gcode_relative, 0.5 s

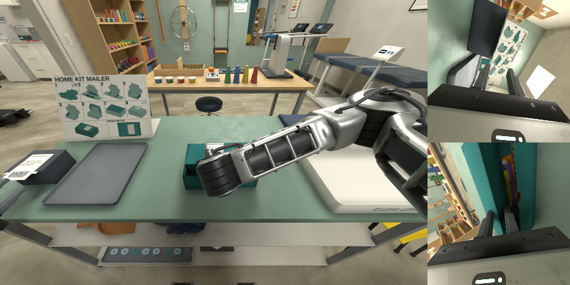R 427 0 115, 73 3 -68, -68 -3 -73, 24. L 350 574 94, 100 6 -2, 1 14 99, 36. Base. Head 0 40. Camera 125 0 450, 77 0 -64, 0 -100 0

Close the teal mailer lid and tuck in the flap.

T1 G91 G1 X0.0 Y0.0 Z0.0 A0.0 B0.0 C0.0 S22.0
T2 G91 G1 X-0.7 Y43.0 Z-17.2 A6.8 B-0.7 C-1.0 S36.2
